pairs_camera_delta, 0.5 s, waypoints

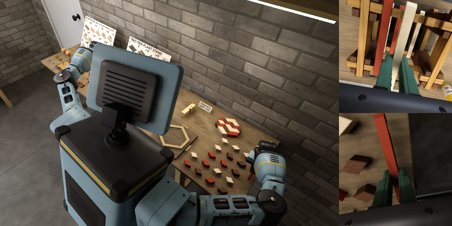R 439 302 1111, 0 68 74, 80 45 -41, 11. L -434 -252 1433, 0 68 73, -75 -48 45, 11. Base. Camera 1076, 0 -67 -74

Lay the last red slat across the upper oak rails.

R: position x=-66 y=-85 z=-14 rotation rx=-0.1 ry=-0.1 rz=+0.0 grip=-11 | L: position x=+0 y=+0 z=+0 grip=-11 | base forward=+0 left=+0 turn_left=+0.0
